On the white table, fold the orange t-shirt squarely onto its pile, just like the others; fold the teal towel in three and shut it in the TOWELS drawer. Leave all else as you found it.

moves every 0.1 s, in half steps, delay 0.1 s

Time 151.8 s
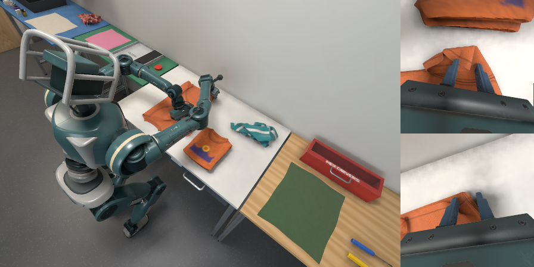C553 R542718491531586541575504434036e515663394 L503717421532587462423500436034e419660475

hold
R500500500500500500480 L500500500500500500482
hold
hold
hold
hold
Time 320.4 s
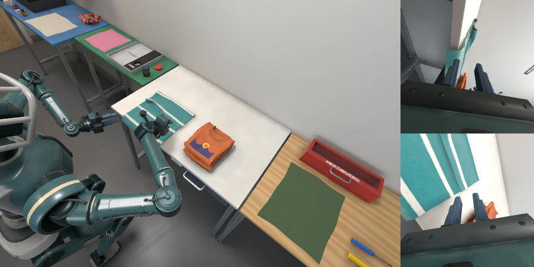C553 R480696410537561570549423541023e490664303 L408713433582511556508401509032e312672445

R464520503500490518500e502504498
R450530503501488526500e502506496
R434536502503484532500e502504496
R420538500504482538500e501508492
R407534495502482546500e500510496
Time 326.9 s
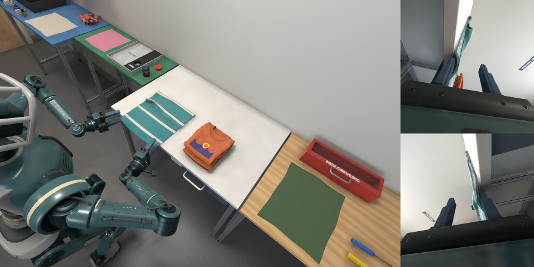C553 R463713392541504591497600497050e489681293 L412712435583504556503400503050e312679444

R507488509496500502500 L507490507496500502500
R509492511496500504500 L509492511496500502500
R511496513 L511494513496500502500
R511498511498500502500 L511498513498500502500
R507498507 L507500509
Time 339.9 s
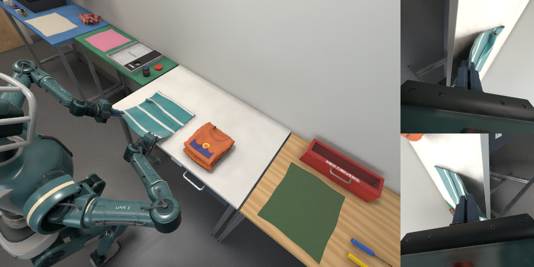C553 R466707392529561574460577451003e490657290 L416706434568559543539421547003e315659446

R484488477483502514500 L480488482481500516500
R482490476483500514500 L478488478481500516500
R479490474481500514500 L478488476481500516500
R479490474481502514500 L478490476481498516500
R479490474483502514500 L478490476481498516500e497474494
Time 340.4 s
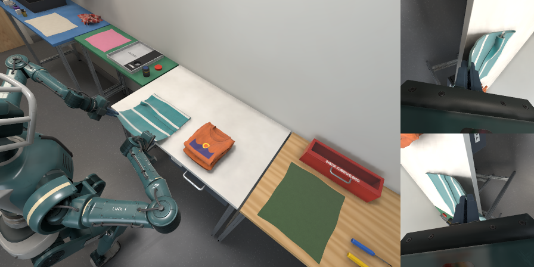C553 R461704386521576562450562440003e489651289 L411703428558575531550437559003e313652445

R482492476483500512500 L480490476483500516500
R482492476485500512500 L482490478483500514500
R482492480485500512500e496480500 L482492482485500513500
R484490481485500512500 L482492484485500513500
R484492481485502510500 L482492482487500511500
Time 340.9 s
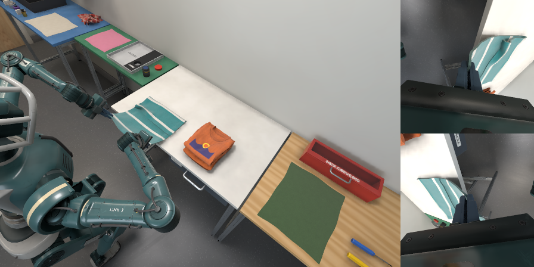C553 R456701379512586549444547432003e488647288 L406700422548586519557453568003e312647444

R484492479487502509500 L484492481487500511500
R484492479487500509500 L484492481487500511500
R486494479487500511500 L484492481487500511500
R484494481487500511500 L482492482487500511500
R484492481487500509500 L482492482487500511500
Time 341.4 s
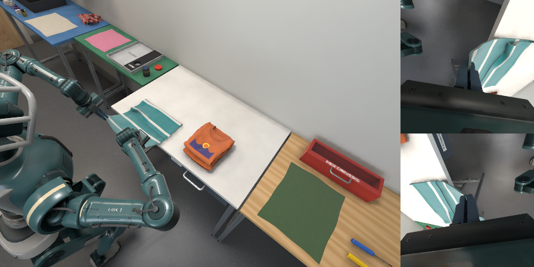C553 R452699374504592538439532427003e488644288 L401698417539592508561468573003e312645443

R484492481489500509500 L484492481489500511500
R484492481489500509500 L484492481489500509500
R484494481489500507500 L484494481489500509500
R484494481491500507500 L484496483491500509500
R491496489494500505500 L491498489
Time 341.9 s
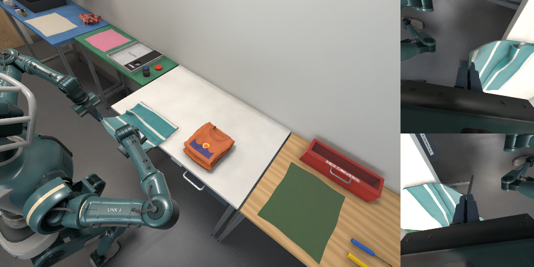C553 R447697369496596528437519425003e487643288 L397696411531595498563481575003e311644443

L497498494498500502500
hold
hold
hold
R491502491494500505500 L493502493494500505500
R484504481491500509500 L486502483491500507500
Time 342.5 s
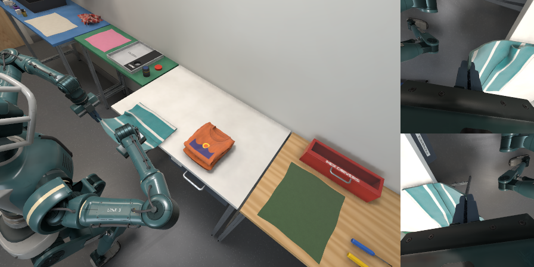C553 R446697367495596526437517424003e487643288 L396695410529596497563483576003e312643443

R484502479491500509500 L484502481489498507500
R484502481491500507500e498494498 L486502483491498509500e498496500
R487502487491500507500 L489502487491500509500e502492498
R491500491493500507500 L491500491493500507500e500498500
R495500494494500505500 L495500494494500505500
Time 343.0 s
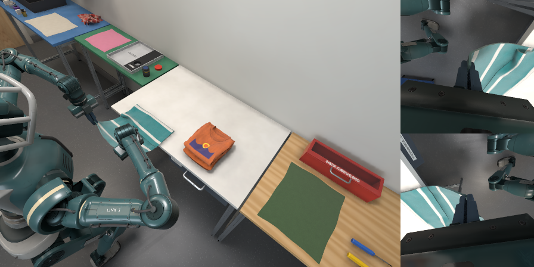C553 R442697363488598517436505423003e487642288 L392696406522597488564495577003e312643443

R498500496 L498500496
R500498500 L500496500
R504492504 L504492504
R507486509 L509486509
R509482513 L511482513
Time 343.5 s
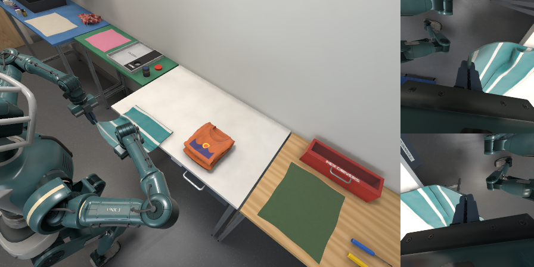C553 R442696363486598516436503423003e487642288 L392695406521597487564497577003e312643443

R513480515 L512480517
R516478517 L514478517
R516476519 L516478517
R516478519 L516478519
R516480521 L516478521
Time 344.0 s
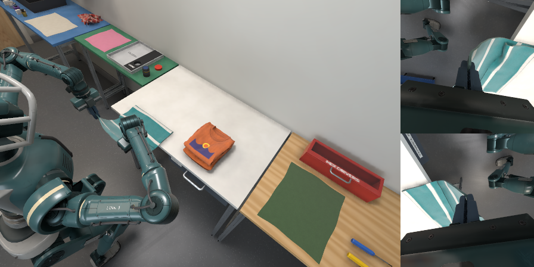C553 R446690367486598516436503423003e487640291 L396689410521597487564497577003e314642443

R516480521 L516480521
R518478520 L518480520
R520478522 L520480522
R520480524 L520480524e514486497
R521482526 L523482526
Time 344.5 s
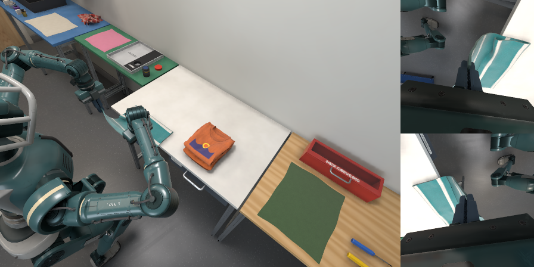C553 R451685373486598516436503423003e486639294 L401683416521597487564497577003e317640442

R521488526e496488517 L523486526
R523492526 L523492526
R523496526 L523498528
R523502528 L523502528
R525504530498500502500 L523506528498500502500
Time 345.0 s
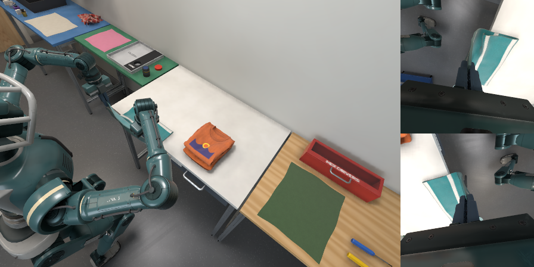C553 R457682381486598516436503423003e486637299 L407681424521597487564497577003e322639442

R525506530 L523506528
R525508528498500502500 L525506528498500502500
R523508528 L525508528496500502500
R523510528498500502500 L523510528
R523510526496500502500 L521512526498500502500
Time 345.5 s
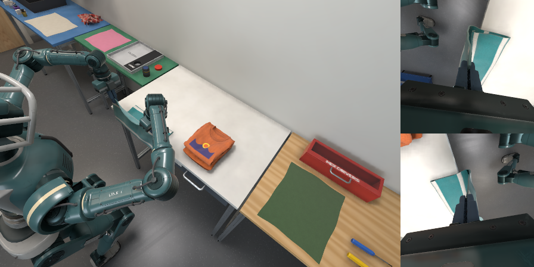C553 R464684389484598514436501423003e485638306 L414683432519597484564500577003e329640443

R520514524e495500527 L520514524496500502500e524504500
R520518524496502502500 L520516524496500502500e524502498
R520520522496502502500 L520520522496500502500
R520524522496500502500 L520524522496500504500
R518526522494500505500 L518526522494500505500
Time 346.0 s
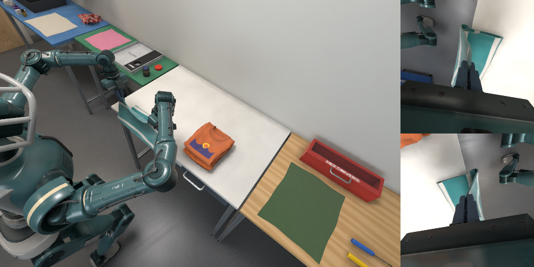C553 R470689395482598510436496424003e484640314 L419687439517597481564504577003e335642443

R518528520494500505500 L516526521494500505500
R516528521496500504500 L516526519494500505500
R516526519496500504500 L516526519496500504500
R514524517496500502500 L516526517496500504500
R512524515496500502500 L513524515494500505500
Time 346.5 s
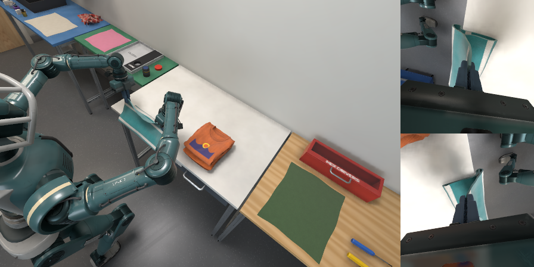C553 R474696401477597506436490424003e483645322 L424695444513597477564510576003e343647442

R511524513494500503500 L511522513
R511524513494500503500 L511522513496500502500
R511524513496500502500 L511522513494498505500
R511524513496500504500 L511522513494500505500
R511522513496500504500e490510523 L511524511496500504500
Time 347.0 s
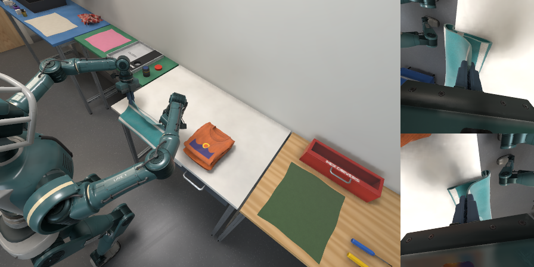C553 R477703405474597501437484424003e482649329 L427701448509596472563516576003e350651441

R509524511496500502500e490508523 L509524509496500504500
R509524509496500502500 L507522509496500504500
R507524509496500504500 L507522509496500502500
R507522507496500504500 L507522509496500502500
R505520508496500502500 L507522505496500504500
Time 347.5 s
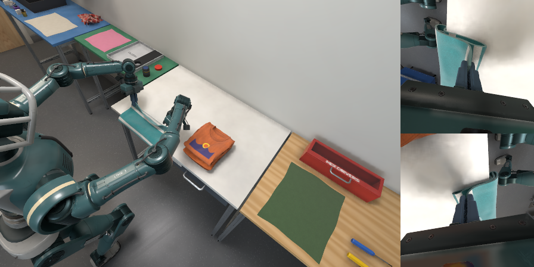C553 R480709408471596498437479425003e479653335 L430707451506595469563520575003e356655440

R502514504 L504514504
L500504500498500500500
L498500500
hold
R502500500
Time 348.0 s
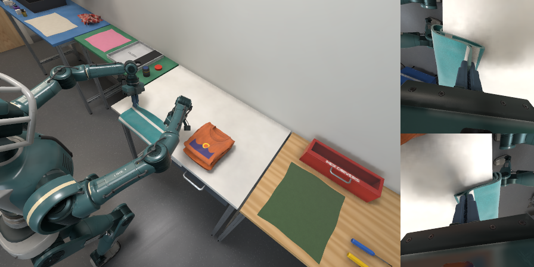C553 R480711408470595497438478425003e478655337 L430710451505594468562522575003e359657439

hold
hold
hold
R498504496496500502500 L495504494498500504500
R495510492494500505500 L493508491495500507500
R495512494494500505500 L491510491
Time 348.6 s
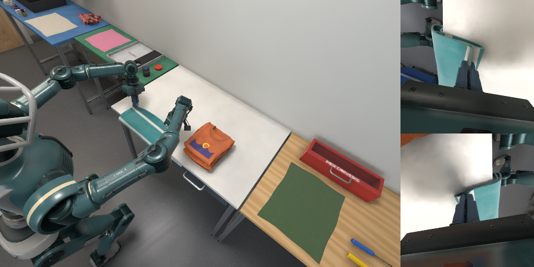C553 R480712408469595496438477425003e478655338 L430710451504594467562523575003e359658439

R497510494494500505500 L491508491496500504500
R497506494 L493506493496500504500e500496498
R498504496498500502509 L497504494498500502510
R500502500500500500500 L500500498500500500509
R498500502502500500513 L500500500500500500514
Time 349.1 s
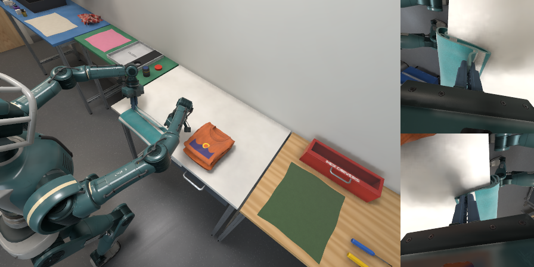C553 R479714406466594492439472426008e477657338 L428712449501593464561527574008e359658439

R500498500 L500500502
R502498500502500498507 L500500502502500498516
R502496502 L500498502
R502494504502500498500 L502494504504500498500
R507490507506500495500 L507490505506500495500
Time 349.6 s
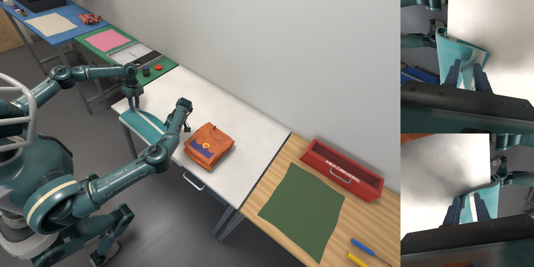C553 R479714407467594493438473426028e478657338 L428712449502594465562526574028e358658439

R509486509507500493500 L509486509505500493500
R509482509507502493500 L509482511507500493500
R507480509509500493500 L509480511509500493500
R505478508509500493500 L507478507509500493500
R502476504509500491500e506476483 L502478504509500491500
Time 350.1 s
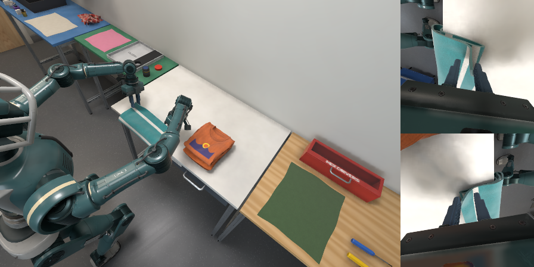C553 R481710409473596500437482425028e479654336 L430708452507596471563518576028e357655439

R502476500509500491500 L502478502509500491500
R500474500509500491500 L502476500509500493500
R502472500507500491500 L502474500509500493500
R502470500507500489500 L502472500511502491500
R502468498509500487500 L502470500511500491500
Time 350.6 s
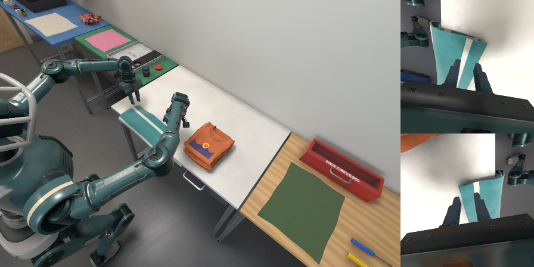C553 R482703409481598508436493424028e480648331 L431701452514597480564506577028e352651441

R500468498509500489500 L502472500509500491500
R500480498505500493500 L500482500505500493500
L500494500
hold
hold
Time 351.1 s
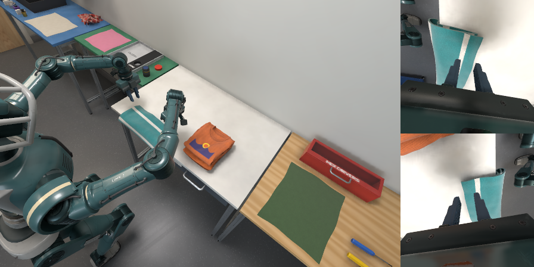C553 R482697409489598513436503424028e481645327 L431696452521597487564497577028e348648442

R488494485502500498503 L495500492506500495500e480486502
R477486470506498495507 L490502485513500491500e462482506
R476482464506498495500 L490500481515500488500e461490508
R478488464506500495505 L492500483513500489500
R483492466505500493500e508482455 L492500485513500489500
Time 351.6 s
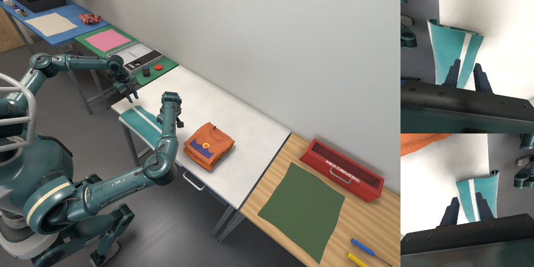C553 R478694404491598516436507423035e484643320 L430695449526596494564487576028e342646443

R484492463505500493505e506486457 L490500483513500489500
R487492465505500493500 L490500483513500489500
R489494467505500493505 L492502485513500489500
R491496467507500493500 L494502484513500489500
R495498468507500493500 L492500485513500489500
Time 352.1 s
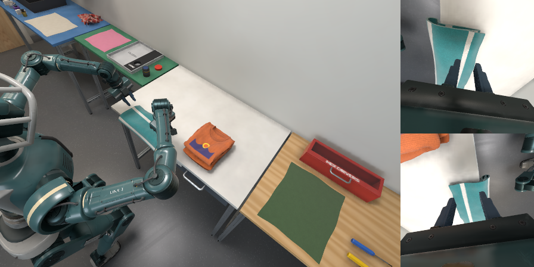C553 R474692394498598522437515424050e486640307 L428696445536593507561471574028e333644444

R499498470505500491500 L492500485513502489500
R501498474507502491500 L495500486513502489500
R504500476507502491500 L494500484513500489500
R508502475507500491500 L494500484515500488500e484494500
R512504475509500489500 L495502486515500488500e486494499
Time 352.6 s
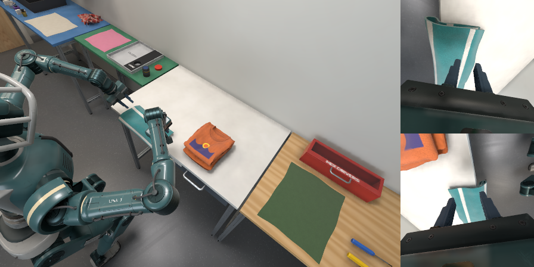C553 R474692386506596529438526426050e487641297 L426695440546587518557455568028e327644444

R516508474509500489500 L495500488513500489500e486496499
R519512472509502487500 L497500488513500487500e488500499
R525516469509502487500 L497502488515500487500
R529520467509502485500 L497504488515500488500
R531524467511502485500 L497506490515500488500
